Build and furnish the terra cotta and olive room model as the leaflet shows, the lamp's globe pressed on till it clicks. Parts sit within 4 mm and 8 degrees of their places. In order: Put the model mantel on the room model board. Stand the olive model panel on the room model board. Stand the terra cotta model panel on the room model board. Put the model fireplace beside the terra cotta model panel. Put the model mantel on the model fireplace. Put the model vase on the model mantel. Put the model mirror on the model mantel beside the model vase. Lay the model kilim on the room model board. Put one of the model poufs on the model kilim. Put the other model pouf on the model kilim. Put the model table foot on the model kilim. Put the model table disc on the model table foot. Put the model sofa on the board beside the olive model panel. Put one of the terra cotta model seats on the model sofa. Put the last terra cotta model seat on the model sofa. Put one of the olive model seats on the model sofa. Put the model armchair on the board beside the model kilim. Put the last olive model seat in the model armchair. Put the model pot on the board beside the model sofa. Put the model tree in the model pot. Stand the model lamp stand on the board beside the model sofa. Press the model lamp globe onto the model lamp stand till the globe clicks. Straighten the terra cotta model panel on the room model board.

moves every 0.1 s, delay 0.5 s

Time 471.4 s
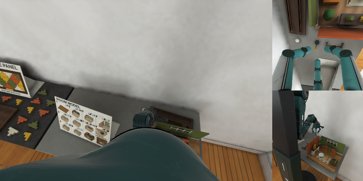C556 R512684313498600509439506421043t500470652i526515652m474515652e502648231

R498516502
R500505500500500500500
hold
hold
R500508501t500502500i498499500m502499500
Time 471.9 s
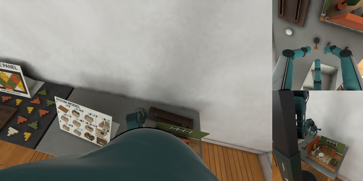C556 R505701317500600500453500412043t500470652i526515652m474515652e504649236

R501517502t500507500i493496500m507496500
R501520502t500511500i490494500m510494500
R500520501t500501500i498499500m502499499
R500520500t500505498i494496497m507496497
R500519500t500503500i497498500m503498500
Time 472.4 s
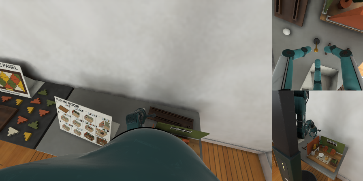C556 R505704317500600500453500412043t500470652i526515652m474515652e504649236

R500518500t500503499i496498499m504498499
R500516499t500504499i494496498m506496498
R500509499t500502501i499500501m500500501
R500503500t500501500i498499500m502499500
Rt500498501i502501502m498501502
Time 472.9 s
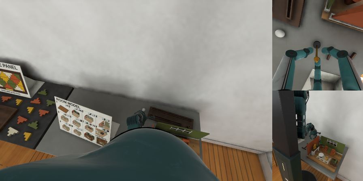C556 R505715318500600500453500412023t500480651i517510651m483510651e503649237

Rt500501500i499499500m501499500
Rt500500501i500500501m500500501
Rt500503501i497498501m503498501
R500501500t500504501
Rt500505500i496498500m504498500
R500499499t500506500i495497500m505497500
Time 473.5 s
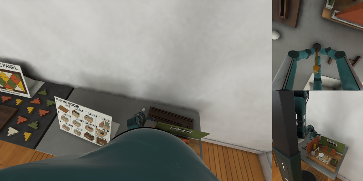C556 R505720318500600500453500412017t500482652i514508652m486508652e503649238

R500499499t500506500i495497500m505497500
R500501500t500505500i495497500m505497500
R500500501t500502499i496498499
Rt500506496i492495494m508495494
Rt500512493i485491489m515491489
R500499500t500516491i481489486m520489485
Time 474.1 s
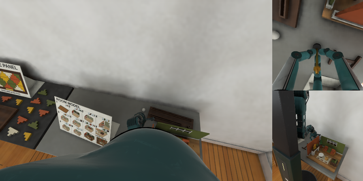C556 R505720317500600500453500412006t500488653i510506653m490506653e503649238

R500490500501500500500t500515492m519489487
R501478500502500500500
R504469501504500500500t500514492
R507463502506502499500
R511457501507504499500
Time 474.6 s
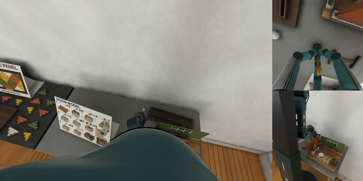C556 R505720318500600500453500412001t500491652i507504652m493504652e503649238

R515453500507505499500
R520450498507507500500
R525448496507510500500
R530450492506512499500
R535456488505514499500
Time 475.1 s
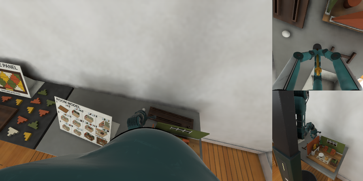C556 R507704319501600508451507413000t500491652i507504652m493504652e504648232

R541468482503517499500
R547479476501519499500
R550491471499521499500
R551501468498522499500
R552507468498521498500
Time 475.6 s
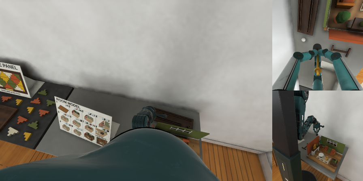C556 R521677316504598520437518424000t500491652i507504652m493504652e500648230

R552511470498521499500
R553517474497520500500
R554523477497518500500
R553527480497516501500
R553530482497514501500
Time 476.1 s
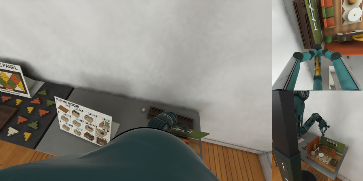C556 R547670301512597519414520453000t500491652i507504652m493504652e494648232

R550532484497511502500
R546533487497509503500
R541532490497507504500
R535530493497506506500
R528529497497504507500
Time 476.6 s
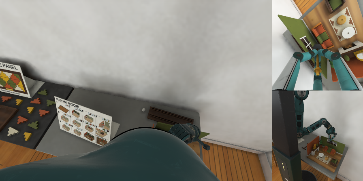C556 R575681288515598510403516483000t500491652i507504652m493504652e500649244

R521529501496502507500
R512528501497501505500
R505525500
R501515499500500500500
R499505500i483490488m518489487
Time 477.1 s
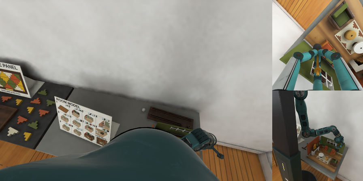C556 R597698282506600503400506496000t500491652i507504652m493504652e518647252

hold
R500500500
hold
hold
R501504500501500502500
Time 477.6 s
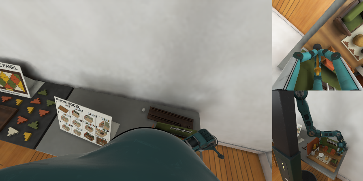C556 R601709282500600500400500497000t500491652i507504652m493504652e523646255

R501507500502500503500
R501505500
hold
hold
hold
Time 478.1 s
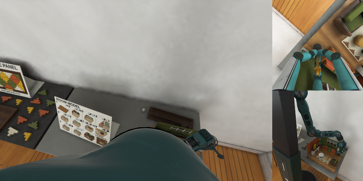C556 R601710282500600500400500497000t500491652i507504652m493504652e524646255

R499501500
R499503501
R499504501
R500504500
R500504500
R500504500
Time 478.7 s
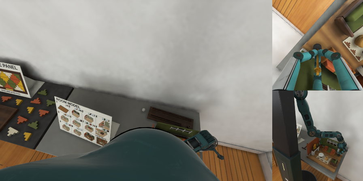C556 R602712282497600502400497497000t500491652i507504652m493504652e525646255

R500503500
R500503500
R500504500
R500504500
R499503500
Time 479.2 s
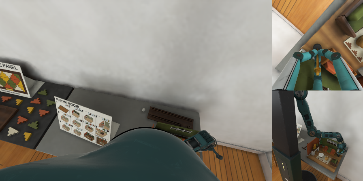C556 R601714282497600502400497497000t500491652i507504652m493504652e525645255

R500500500
R500500500
Ri484490489m518488487
Ri484490489m518488487
Ri484489489m518488487
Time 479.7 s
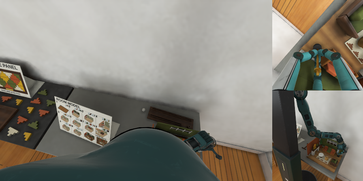C556 R602715282498600502400498497000t500491652i507504652m493504652e526645255

Ri484489489m518488487
Rt500513492i485490490m516489488
R499501500t500506497i493496496m507495496
R499501500500500501500t500499500i501500500m499500500
R499501499
R499501498t500499500i501501500m499501500
R499501498t500498500i502501500m499501500
R499501498t500497500i504502500m497502500
R499492499t500490499i509505500m490506499
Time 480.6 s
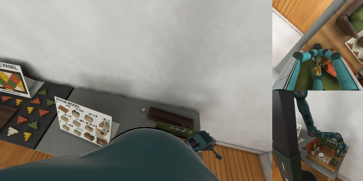C556 R601715282497600502400497497001t500490652i507504652m493504652e525645255

R500479499t500486500i513507500m487508500
R500468500t500486500i513508500m486508500
R499462501
R499460501
R499460500
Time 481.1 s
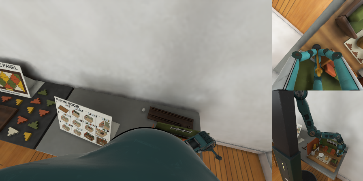C556 R601715281496600502400496497008t500487652i511506652m490506653e525646255

R496461502501499497500
R490463505503498493500
R481469511504495491500
R474476518504492491500
R468483526503489492500
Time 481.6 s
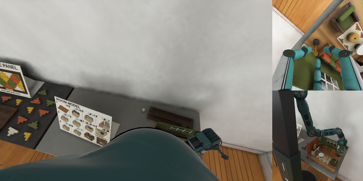C556 R600697281497600502400497497041t500471652i525514652m475515652e524646254

R464487532503487493500
R459492536503484494500
R454496540503482496500
R451500541502481497500
R451503540502480498500
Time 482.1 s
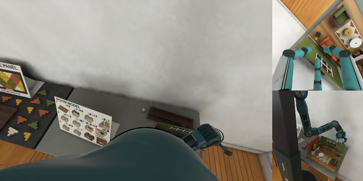C556 R592679288511599508401512488042t500471652i525514652m474515652e512648251

R452507541501480500500
R453511543501481501500
R454516543500482502500
R454519541499482502500
R454522538498483502500
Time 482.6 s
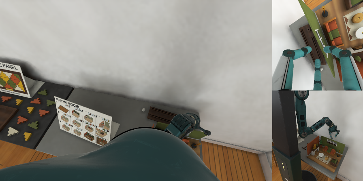C556 R568676309517597516412522459042t500471652i525514652m474515652e502649245

R454526536497484503500
R457529534496486503500
R461531533495487503500
R466533530493489503500
R472535525491492502500
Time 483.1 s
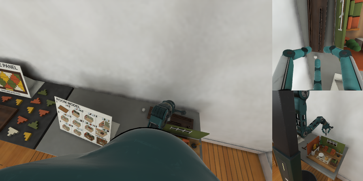C556 R542684331510598520431521431042t500471652i525514652m474515652e503649248

R480536518490494502500
R487535511492496502500
R493533505495498501500
R497530502
R499519500
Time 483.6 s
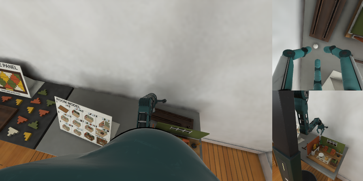C556 R521700348502599510449509415042t500471652i525514652m474515652e504647263

R501507500
R501501500
hold
hold
R501506500
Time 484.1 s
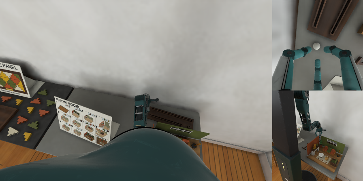C556 R515718352500600499453499412042t500471652i525514652m474515652e504644273

R502515501501501500500
R502519501
R500517501
R499510501
R500503500
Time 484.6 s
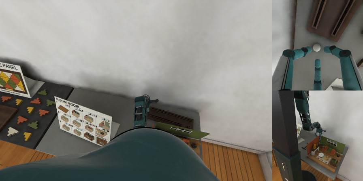C556 R516720352500600499453499412042t500471652i525514652m474515652e504644273

R500500500
hold
Rt500501500m501500500
R500500500t500506500i495497500m506497500
R501501500t500512500i490494500m510494500
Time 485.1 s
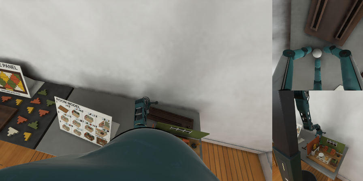C556 R516727352500600500452500412042t500471652i525514652m474515652e504643276

Rt500512500m510494500
R500499500t500502500i498499500m502499500
Rt500503498i495497497m506497497
R500501499t500507496i489494494m511494494
R500501500t500510495i487492493m514492493
R500499500
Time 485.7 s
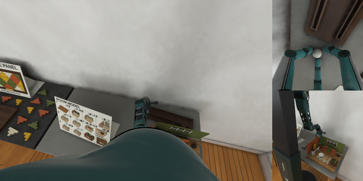C556 R516727352500600500452500412027t500479652i519511652m480511653e504643276

R501492500501500500500m512493494
R502483498502500500500
R507475494505502499500
R513469490508503498500
R520466485508505498500
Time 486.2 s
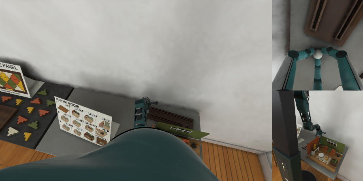C556 R516727352500600500452500412022t500481651i517510651m483510652e504643276

R527465481507508498500
R533465478505510498500
R538464476503512498500
R541465474502513498500
R542467471502514498500
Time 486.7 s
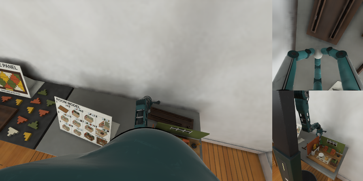C556 R520715349502600509450509414022t500482651i517510651m483510652e504647262

R543469469501514497500
R543470468501515498500
R544472467501516498500
R545476466500516499500
R545481464500517499500
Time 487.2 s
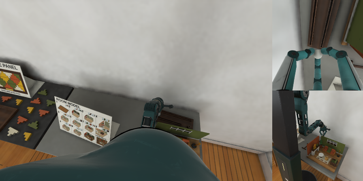C556 R540696337508598517434518427022t500482651i517510651m483510652e504649250

R544485461500518499500
R543488458499518500500
R544491457498518502500
R543497457498518503500
R540505460498517504500
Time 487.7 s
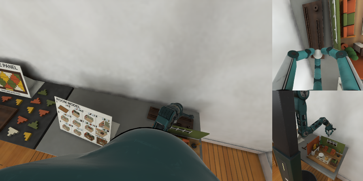C556 R563680319515598516416521450022t500482651i517510651m483510652e505649249

R536511464497515505500
R533515468496512506500
R529520476495510508500
R523525484495508509500
R514527491496504507500i489492494
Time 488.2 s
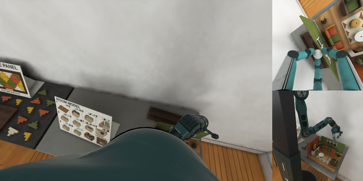C556 R586676296515598510404517479022t500481651i517510651m483510652e512648251

R506526497498501503500
R501518500i489492494
Ri489492494
Ri489492494
Ri489492494
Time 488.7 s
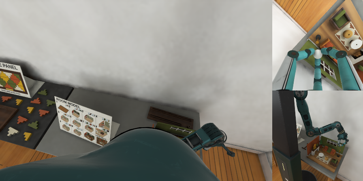C556 R601687282502600501400502497022t500481651i517510651m483510652e524646255

Ri489492494
R501502500i489492494m512492493
R501504501i489492494
R501505501499501501500i489492495m512492494
R500504500i489492494m511492494
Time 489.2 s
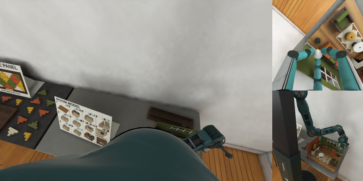C556 R601693282501600500400501498022t500481651i517510651m483510652e524646255

R500504500500500500500i489492494m511492494
R500505500i489492494m511492494
R500504500i489492494m511492494
R500504500i490492494m511492494
R500504500i490492494m511492494
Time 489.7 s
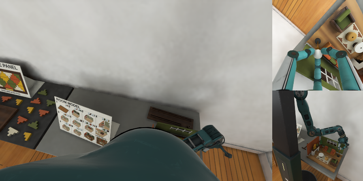C556 R602695282500600499400500498022t500481651i517510652m483510652e525646255

R500504500i490492494m511492494
R500504500i490492494m511492494
R500504500i490492494m511492494
R500504500i490492495m511492494
Ri490491495m511492494
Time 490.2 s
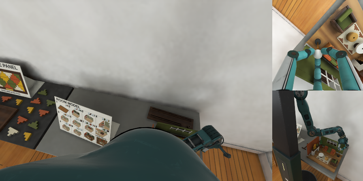C556 R602697282500600500400500498022t500481651i517510651m483510652e524646255

R499503500i490491495m511492494
Ri490491494m511492494
Ri490491494m511492494
R500500500i490491494m511492494
Ri490491495m511492494
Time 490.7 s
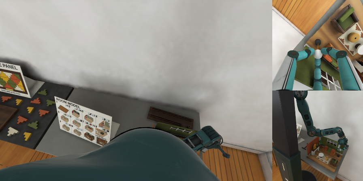C556 R602699282500600500400500498022t500481651i517510651m483510651e524646255

Ri490491495m511492494
Ri490491495m511492494
Ri490491494m511492494
Ri490491494m511492494
Rt500504498i495495497m506496497
R500500501t500501500i500500501m501500500
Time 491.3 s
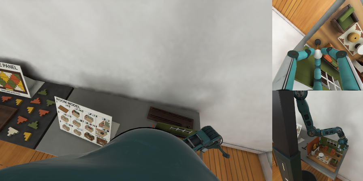C556 R602699282500600500400500498022t500481651i517510651m483510651e524646255

Rt500499500i501500500m499500500
Rt500499500i501501500m499501500
hold
R500500500
R500499499
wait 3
Rt500498500i502501500m498501500
hold
R500491501t500497500
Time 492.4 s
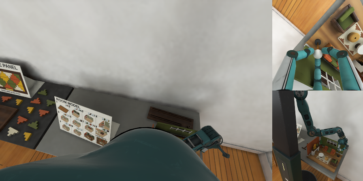C556 R602699282500600500400500498026t500479652i519511652m481511652e524646255

R500481501t500497500i501501500m498501500
R499473500i501501500
R496470501501499499500t500498501
R486470506502497496500i501501501m499501501
R473473511503494494500
R463479517503491496500
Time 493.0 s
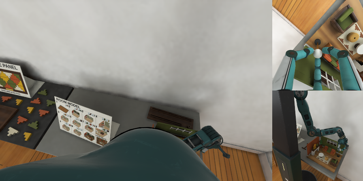C556 R602696282500600500400500498030t500477652i521512652m480512652e524646255

R457488521501489500500
R457496524500487503500
R462500526499487505500
R466503526498488505500
R470505522497489505500
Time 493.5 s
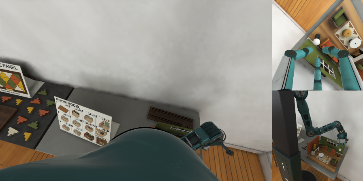C556 R594681286507600504401507492035t500474653i522513653m478513653e516648253

R481504513498493504500
hold
hold
R501500500
hold
